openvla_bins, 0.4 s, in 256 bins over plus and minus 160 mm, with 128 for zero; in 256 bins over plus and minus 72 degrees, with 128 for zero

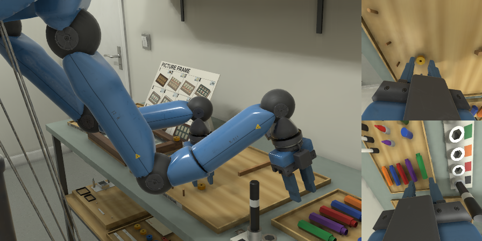R 289 167 1023, 33 90 29, -83 42 -35, 38. L 65 179 1298, 5 95 32, 97 -12 19, 37. Base. Camera 1470, -5 -95 -31

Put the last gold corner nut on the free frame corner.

128 128 128 128 128 128 102 127 136 130 128 128 128 101 128 128 128
